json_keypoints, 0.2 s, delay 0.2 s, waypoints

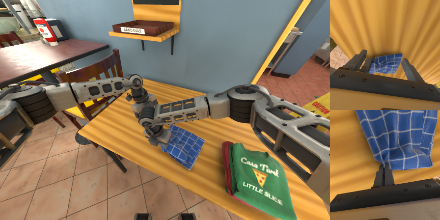R 375 7 30, 0 -24 -97, -45 -87 21, 3. L 481 63 92, -16 -31 -94, 76 -64 8, 94. Base. Head 0 45. Camera 121 0 521, 71 0 -71, 0 -100 0
{"right": {"points": [374.5, 35.9, 146.4, 380.2, 17.4, 27.4, 369.8, -2.4, 32.2]}, "left": {"points": [500.5, 100.2, 204.8, 524.4, 26.1, 97.2, 437.5, 99.2, 87.8]}, "base": [0.0, 0.0, 0.000], "head": [-0.001, 0.786]}

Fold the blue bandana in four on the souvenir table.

{"right": {"points": [379.8, 40.4, 140.7, 381.5, 22.1, 21.7, 372.5, 4.8, 25.9]}, "left": {"points": [497.5, 94.1, 203.1, 531.7, 32.6, 89.4, 430.2, 92.8, 87.6]}, "head": [0.001, 0.781]}
